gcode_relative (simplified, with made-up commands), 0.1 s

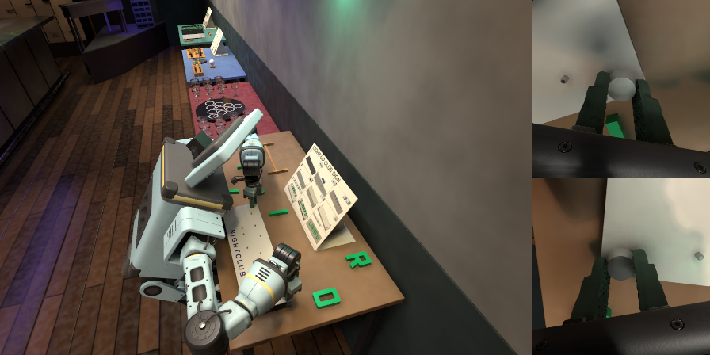R 328 -422 63, 0 0 -100, -35 94 0, 24. L 332 57 64, -1 -1 -100, 57 82 -1, 23. Base. Camera 136 -935 1018, 20 76 -62, 96 -27 -2

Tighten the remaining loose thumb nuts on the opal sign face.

T1 G91 G1 X0.2 Y-0.4 Z-0.1 A0.0 B0.0 C-10.8 S0.3
T2 G91 G1 X0.0 Y0.0 Z0.0 A0.0 B-0.3 C-10.8 S13.3
